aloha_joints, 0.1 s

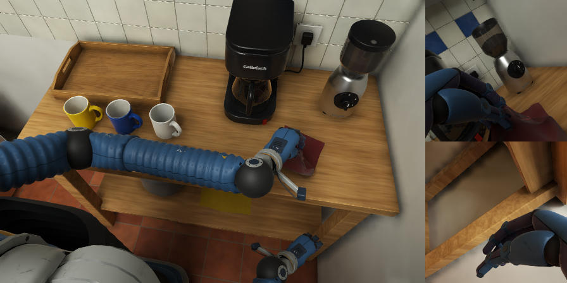R joints -35 12 22 111 -31 -37 55, 320 -635 615, 21 -37 -91, 70 -59 40, 15, tips 15 27 144, 23 56 142, 6 56 142, -11 57 138. L joints 49 -17 -86 90 -15 -80 85, 484 -528 960, 40 -37 -84, -84 22 -50, 0, tips 14 -34 144, 23 -48 143, 5 -48 143, -10 -42 138. Torso joints 473. Camera 29 -385 1667, 53 11 -84, 17 -99 -2
[0.857, -0.304, -1.503, 1.563, -0.259, -1.398, 1.475, 0.00, 0.014, -0.034, 0.144, 0.023, -0.048, 0.143, 0.005, -0.048, 0.143, -0.010, -0.042, 0.138, -0.614, 0.210, 0.377, 1.942, -0.535, -0.642, 0.953, 0.13, 0.015, 0.027, 0.144, 0.023, 0.056, 0.142, 0.006, 0.056, 0.142, -0.011, 0.057, 0.138, 0.473]

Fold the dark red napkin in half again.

[0.942, -0.310, -1.480, 1.477, -0.048, -1.355, 1.543, 0.00, 0.016, -0.048, 0.143, 0.021, -0.039, 0.139, 0.005, -0.043, 0.140, -0.010, -0.042, 0.138, -0.614, 0.210, 0.377, 1.944, -0.534, -0.644, 0.953, 0.13, 0.015, 0.026, 0.144, 0.023, 0.057, 0.142, 0.006, 0.056, 0.142, -0.011, 0.057, 0.138, 0.472]
